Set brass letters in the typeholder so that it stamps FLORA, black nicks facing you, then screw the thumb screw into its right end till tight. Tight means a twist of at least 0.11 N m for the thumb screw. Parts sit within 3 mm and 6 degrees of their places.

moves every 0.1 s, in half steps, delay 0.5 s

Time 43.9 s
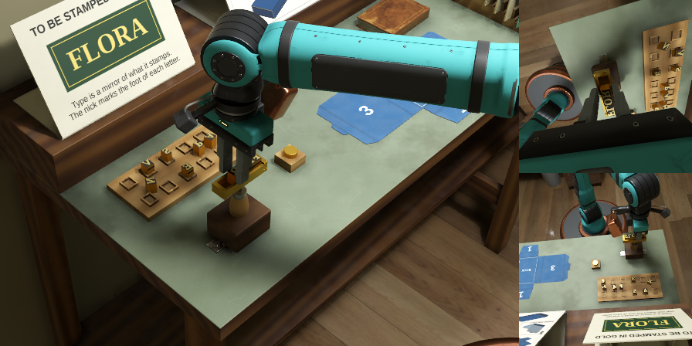C544 R494734488499600499426500568025

R472512620501484497500
R470538631501482497500
R470552631500480500500
R472560630501480502500
R472562630503480501500
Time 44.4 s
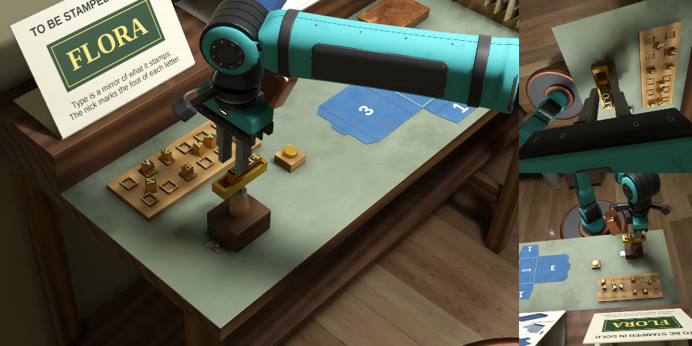C544 R493728490499600499426500567025

R473564628503480501500
R475572612502480499500
R481576590502484499500
R488570558502488499500
R494554531
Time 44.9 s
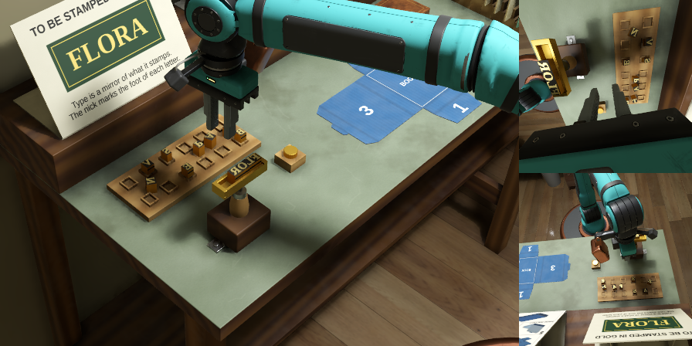C544 R487735515500600499418501557025

R499532512
hold
R502504499
hold
hold
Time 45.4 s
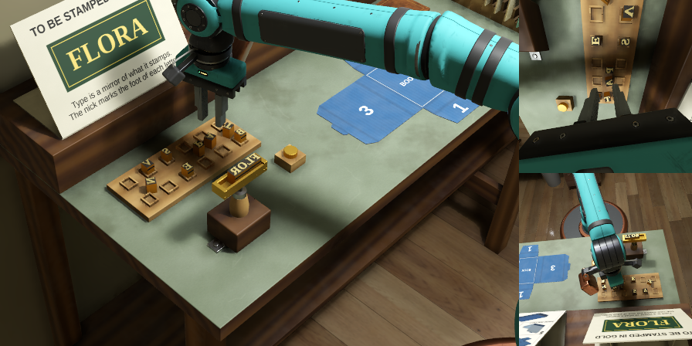C544 R482748536501600499412501547025

hold
hold
hold
R499496498
hold
